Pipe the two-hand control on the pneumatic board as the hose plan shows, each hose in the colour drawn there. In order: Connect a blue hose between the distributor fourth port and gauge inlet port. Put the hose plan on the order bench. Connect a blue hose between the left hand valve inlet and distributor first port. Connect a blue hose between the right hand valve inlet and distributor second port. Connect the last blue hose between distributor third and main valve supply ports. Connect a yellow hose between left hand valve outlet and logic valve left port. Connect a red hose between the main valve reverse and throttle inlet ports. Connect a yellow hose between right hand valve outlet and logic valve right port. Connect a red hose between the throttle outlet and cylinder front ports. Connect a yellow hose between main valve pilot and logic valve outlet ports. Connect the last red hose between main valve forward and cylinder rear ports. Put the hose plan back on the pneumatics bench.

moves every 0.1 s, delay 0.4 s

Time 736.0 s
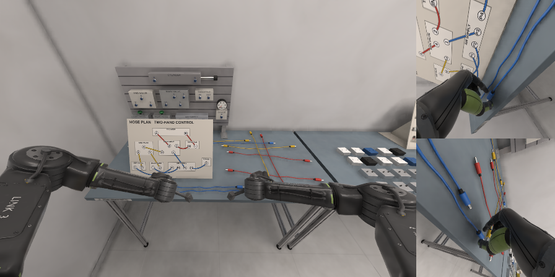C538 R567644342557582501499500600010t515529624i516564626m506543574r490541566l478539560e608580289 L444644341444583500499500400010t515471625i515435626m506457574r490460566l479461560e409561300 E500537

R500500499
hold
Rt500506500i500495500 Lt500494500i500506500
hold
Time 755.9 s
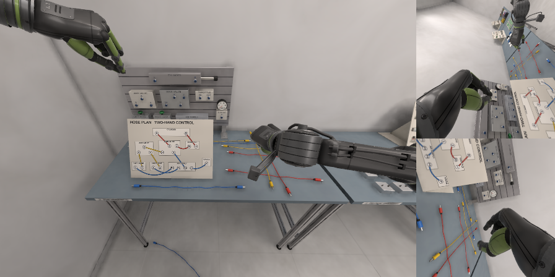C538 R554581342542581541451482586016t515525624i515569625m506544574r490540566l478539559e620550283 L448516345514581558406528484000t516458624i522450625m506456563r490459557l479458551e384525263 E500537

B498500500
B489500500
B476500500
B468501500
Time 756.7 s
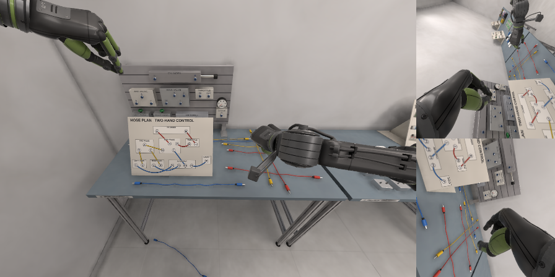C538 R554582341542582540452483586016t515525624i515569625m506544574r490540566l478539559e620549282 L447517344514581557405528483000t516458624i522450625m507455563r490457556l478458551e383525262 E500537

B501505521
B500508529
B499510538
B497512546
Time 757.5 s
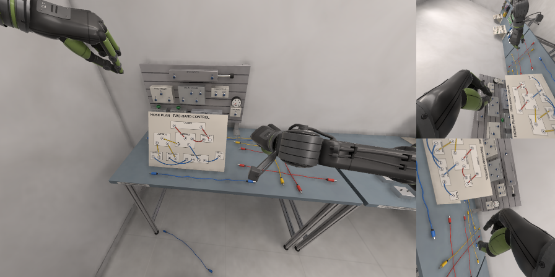C538 R554581341542581541452482586016t515525624i515569625m506544574r490540566l478539559e621550280 L447516344514581557405528484000t516458624i522450625m507455563r490457556l478458551e384525264 E500537

B496520576
B496521579
B495521581
B495521583
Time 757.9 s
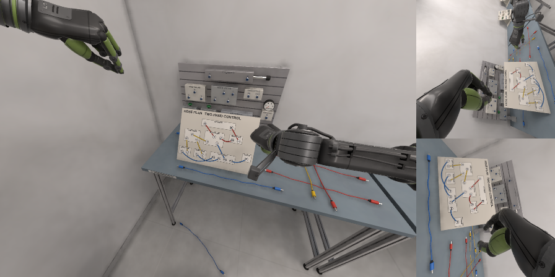C538 R554581342542581540451482586016t515525624i515569625m506544574r490540566l478539559e622550280 L447516345514581557405528484000t516458624i522450625m507455563r490457556l478458551e385525266 E500537

B495522584
B496522583
B496521580
B496520578
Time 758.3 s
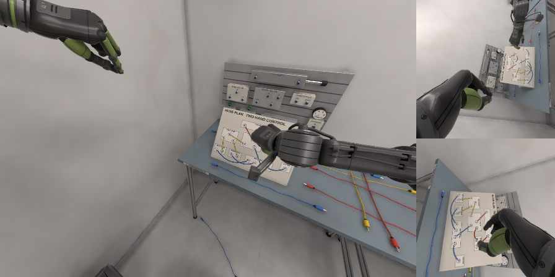C538 R554581342542581540452482586016t515525624i515569625m506544574r490540566l478539559e623550279 L447516345514581558405528484000t516458624i522450625m507455563r490457556l478458551e386525267 E500537

B496519574
B496518570
B496517565
B497515558
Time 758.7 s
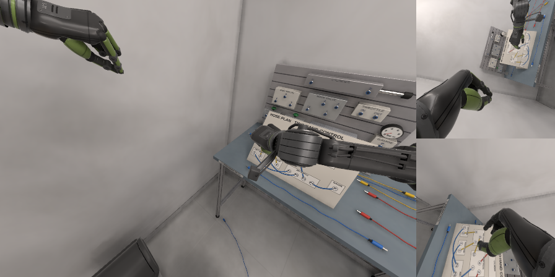C538 R554581342542581540452482586016t515525624i515569625m506544574r490540566l478539559e623550279 L447516345514581557406528484000t516458624i522450625m507455563r490457556l478458551e386525266 E500537

B498513551
B498511543
B498509535
B499507527
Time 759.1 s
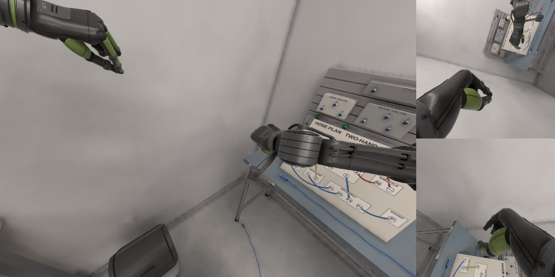C538 R554581342542581540452482586016t515525624i515569625m506544574r490540566l478539559e622550280 L447516345514581558406528484000t516458624i522450625m507455563r490457556l478458551e385525266 E500537

B500505518
B500502508
hold
hold
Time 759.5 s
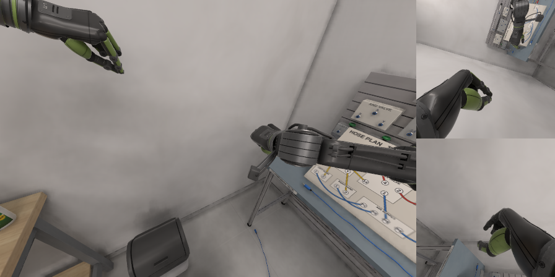C538 R554581342542581540452482586016t515525624i515569625m506544574r490540566l478539559e621550281 L447516345514581558406528484000t516458624i522450625m507455563r490457556l478458551e384525264 E500537

hold
hold
hold
hold
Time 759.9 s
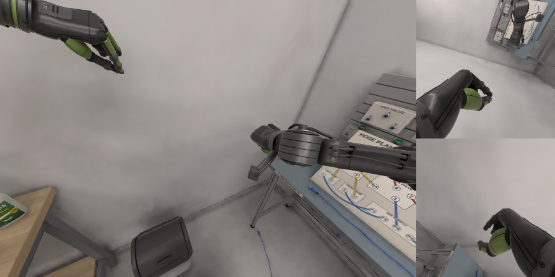C538 R554581342542581540452482586016t515525624i515569625m506544574r490540566l478539559e620550283 L447516345514581558405528484000t516458624i522450625m507455563r490457556l478458551e383525263 E500537

L501501499499500501500
L506508499497499503500
L512519499494497506500e504500508
L517532498491495509500
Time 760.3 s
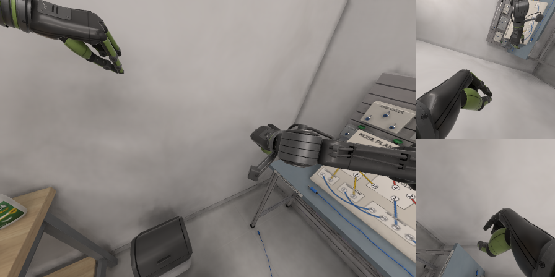C538 R554581342542581541452482586016t515525624i515569625m506544574r490540566l478539559e619550283 L447516345514581558405528484000t516458624i522450625m507455563r490457556l478458551e383525263 E500537

L520542498488493512500e509502517
L522549496487491515500e512504523
L523553494488489516500e514505526
L523554493491487517500e516506526
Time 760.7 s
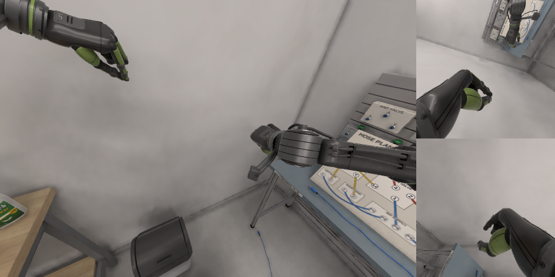C538 R554581342542581541451482586016t515525624i515569625m506544574r490540566l478539559e620550283 L450522345507585553404521479000t516458624i522450625m507455563r490457556l478458551e384525265 E500537

L522551492496485516500e517508527
L523546490500484513500e519511528
L523538490504485509500e519513527
L524533490507486505500e519516526
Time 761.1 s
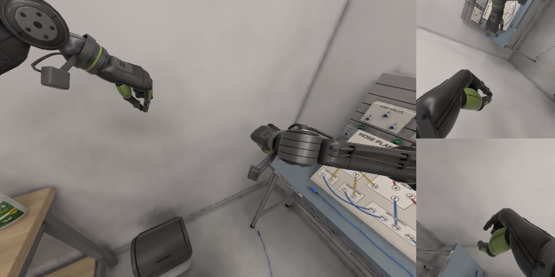C538 R554581342542581541452482586016t515525624i515569625m506544574r490540566l478539559e619550283 L458545343482592536407495464000t516458624i522450625m507455563r490457556l478458551e388526273 E500537

L524526490510488501500e518516523
L523520490511490498500e517516520
L521514490510492495500e515515516
L518509491509494494500
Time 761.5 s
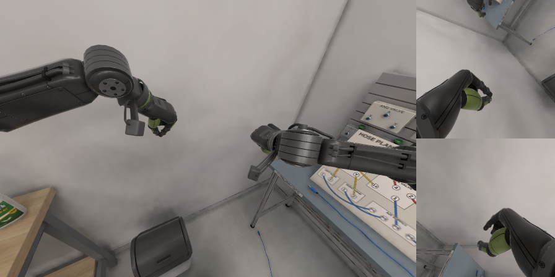C538 R554581342542581540452482586016t515525624i515569625m506544574r490540566l478539559e619549283 L465562340460587529418481446000t516458624i522450625m507455563r490457556l478458551e396530285 E500537

L513505493506496495500e509510509
L507502495503498497500
hold
hold
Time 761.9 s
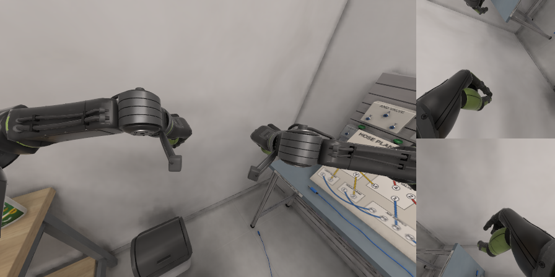C538 R554581342542581541452482586016t515525624i515569625m506544574r490540566l478539559e619549283 L476572336458583536428493431000t516458624i522450625m507455563r490457556l478458551e403537293 E500537

hold
hold
hold
hold
hold
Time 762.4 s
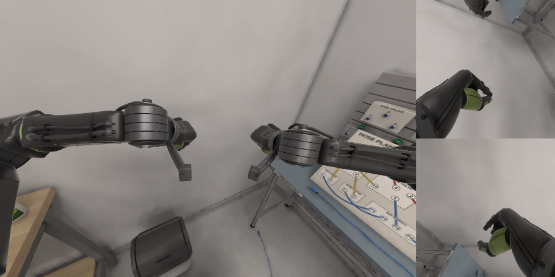C538 R554581342542581541452482586016t515525624i515569625m506544574r490540566l478539559e619550283 L479573335460583539429499429000t516458624i522450625m507455563r490457556l478458551e405539296 E500537

L499499498
R499500500500501501500
R499503501500501502500
R499506502500502503500
R499509503499503505500
R498511505499504507500e499512502
R498513506499505508500
R499517507499506509500e498519502 Le500500500
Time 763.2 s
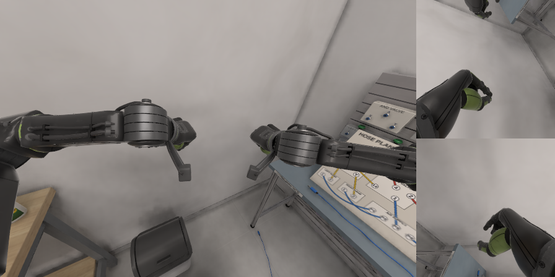C538 R553582343541582540453481586016t515525624i515569625m506544574r490540566l478539559e619550283 L479573335460583539429499429000t516458624i522450625m507455563r490457556l478458551e405539296 E500537

R499520508499507510500
R500524508498508511500e498524500
R501528508498509512500
R501531508498510513500e498527497
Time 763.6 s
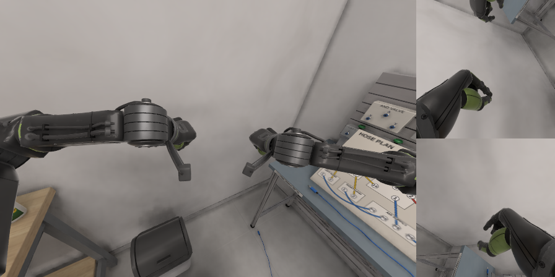C538 R553588345534587536461478589016t515525624i515569625m506544574r490540566l478539559e619554283 L479573335460583539429499429000t516458624i522450625m507455563r490457556l478458551e405539295 E500537

R503535507498512513500
R504538506498513513500e497531494
R506542504498514513500
R508545501498515513500e498534488
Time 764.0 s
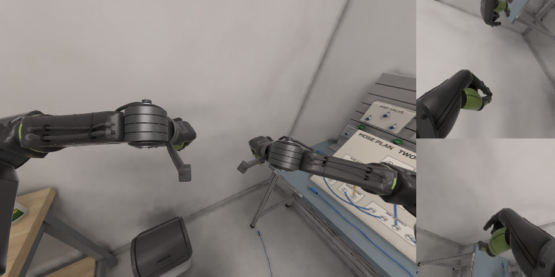C538 R553598348525592530474476594016t515525624i515569625m506544574r490540566l478539559e618564283 L479573335460583539429499429000t516458624i522450625m507455563r490457556l478458551e405539295 E500537

R511548499498516513500
R513552495497516512500e497534482
R516554491497517511500
R518557486497518510500e497532476
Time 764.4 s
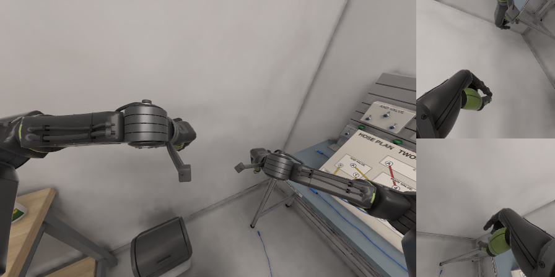C538 R554618351509597522500477597016t515525624i515569625m506544574r490540566l478539559e618576281 L479573335460583539429499429000t516458624i522450625m507455563r490457556l478458551e405539295 E500537

R520558482497518509500e496532473
R522560476497518508500
R524560471497519507500e497526469
R526559466497518506500
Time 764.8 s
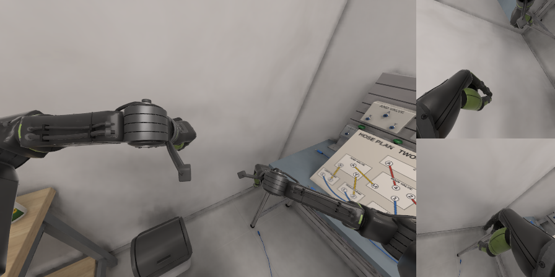C538 R559638349498598517524484596016t515525624i515569625m506544574r490540566l478539559e617590273 L479573335460583539429499429000t516458624i522450625m507455563r490457556l478458551e405539295 E500537

R527557460496518504500e497521465
R529555455496517503500
R529552451497516502500e497515463
R530548447497516501500
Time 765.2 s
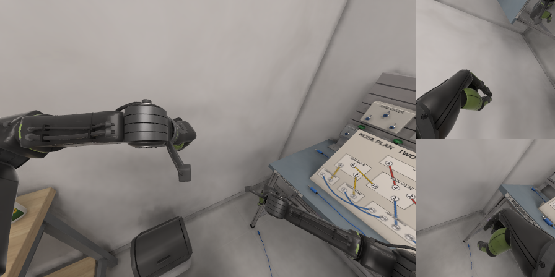C538 R569667338489598514554494584016t515525624i515569625m506544574r490540566l478539559e616602261 L479573335460583539429499429000t516458624i522450625m507455563r490457556l478458551e405539295 E500537

R528544444496515500500e496510463
R529540442496514499500
R528535440497513498500
R527530441497511498500e498501467
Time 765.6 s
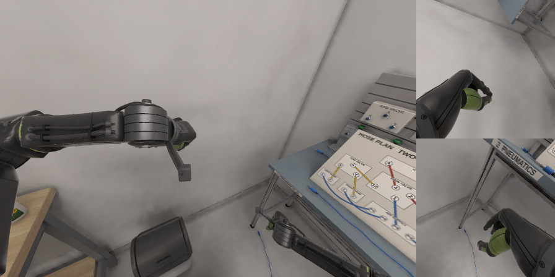C538 R582691319488599511573501568016t515525624i515569625m506544574r490540566l478539559e615610245 L479573335460583539429499429000t516458624i522450625m507455563r490457556l478458551e405539296 E500537

R525525442497510498500
R524521443497509497500
R522517446497508497500
R520513450497507497500e497496475
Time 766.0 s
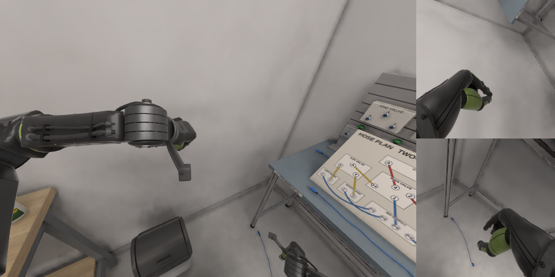C538 R595707294491599509585503552016t515525624i515569625m506544574r490540566l478539559e614612231 L479573335460583539429499429000t516458624i522450625m507455563r490457556l478458551e405539296 E500537

R517510454497506497500
R515507459498505498500
R513504466498504498500
R511503472498503498500
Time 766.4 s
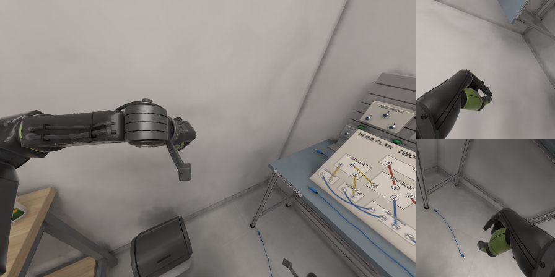C538 R604716273495600505591503542016t515525624i515569625m506544574r490540566l478539559e614611219 L479573335460583539429499429000t516458624i522450625m507455563r490457556l478458551e405539296 E500537

R508502478499503498500
R505501484
R503499492
R501499497
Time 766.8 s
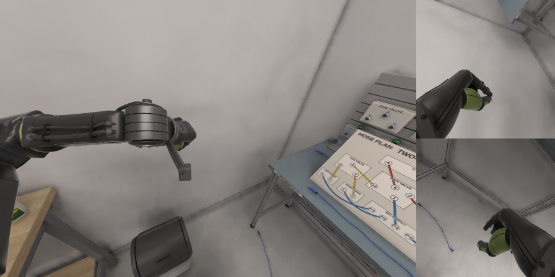C538 R611719255498600502594501535016t515525624i515569625m506544574r490540566l478539559e613609210 L479573335460583539429499429000t516458624i522450625m507455563r490457556l478458551e405539296 E500537

hold
hold
hold
hold
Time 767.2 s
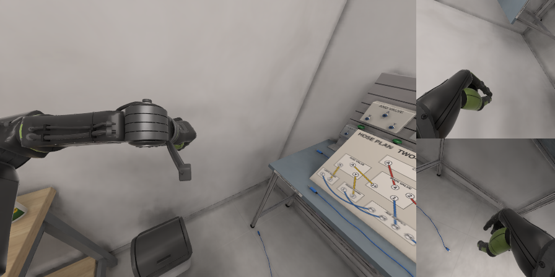C538 R614720248499600501595500532016t515525624i515569625m506544574r490540566l478539559e613608208 L479573335460583539429499429000t516458624i522450625m507455563r490457556l478458551e405539296 E500537

hold
R499499501
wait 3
Rt500498500i500503500m500500501
Rt500490502i500512502m499501513
Rt500477502i503522502m498511534
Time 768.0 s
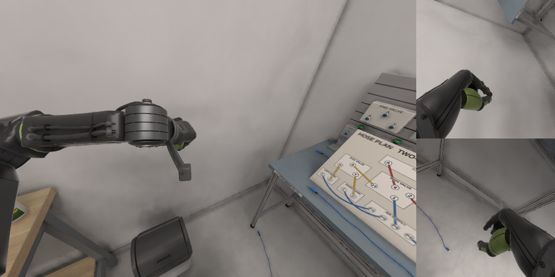C538 R614720249500600501595500532016t515525624i515569625m506544574r490540566l478539559e613608208 L479573335460583539429499429000t516458624i522450625m507455563r490457556l478458551e405539296 E500537

Rt500469499i506529499m497539547
Rt501473497i507524497m499555537
Ri506515497m502549518
Ri504507498m503529502
Rm502513499
hold
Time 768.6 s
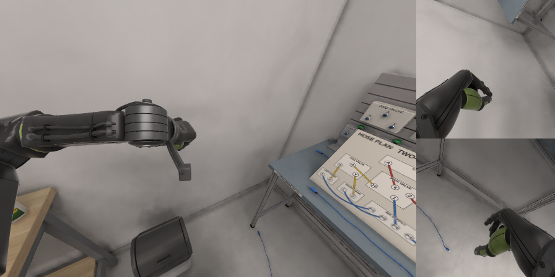C538 R614720249500600501595500532053t515504626i518590627m505554608r490540566l478539559e613608208 L479573335460583539429499429000t516458624i522450625m507455563r490457556l478458551e405539296 E500537

Rm500502500 L499500500
R499502500e498504498 L499503500e500505500
R499506500e498508498 L499507499e500509500
R499510499e500512499 L499510499e500512500
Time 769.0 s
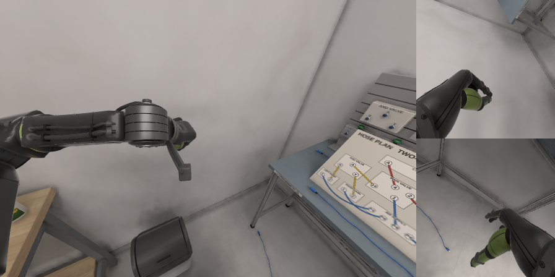C538 R614720249500600501595500532096t515488623i524605624m506604625r490540566l478539559e613608208 L479573335460583539429499429000t516458624i522450625m507455563r490457556l478458551e405539296 E500537

R499513499e501515500 L499513499e500515500
R499517499e500518500 L499516499e500518500
R500520499e499521500 L499520499e500520500
R500523500e498523501 L499523500e500522500
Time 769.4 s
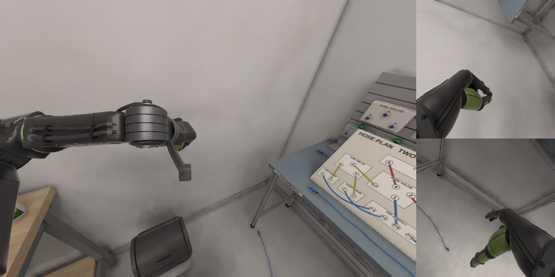C538 R614721249500600501595500532096t515488623i524606624m506606625r490540566l478539559e612608207 L479573335460583539429499429000t516458624i522450625m507455563r490457556l478458551e405540296 E500537

R499524501e497524501 L499525500e500524500
R499522500e498523501 L499523500e500523500
R500520499e500521500 L499520500e500521500
R500520500e500521500 L499520500e500521500
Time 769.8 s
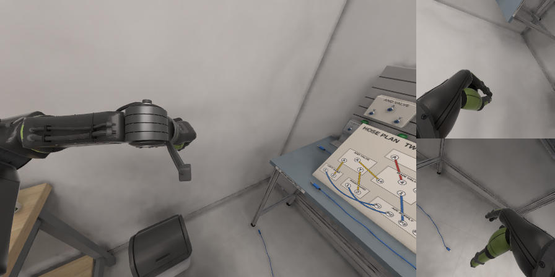C538 R614721248500600501595500532096t515488623i524606624m506606625r490540566l478539559e612608207 L479573335460583539429499429000t516458624i522450625m507455563r490457556l478458551e405540296 E500537

R500520500e499522500 L499521500e500521500
R500519500e500520500 L499520500e500520500
R499519500e500520500 L499519500e500520500
R499519500e500520500 L499519500e500520500
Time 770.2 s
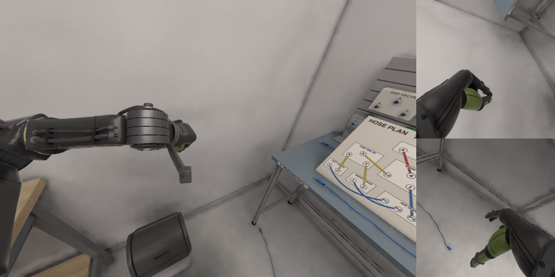C538 R614722249500600501595500532096t515488623i524606624m506606625r490540566l478539559e612609208 L479575335460583539429499429000t516458624i522450625m507455563r490457556l478458551e405541297 E500537

R499518500e501520500 L499519500e500519500
R500519500e500521500 L499520500e500520500
R500520500e500521500 L499520500e500521500
R500519500e500520500 L499519500e500521500
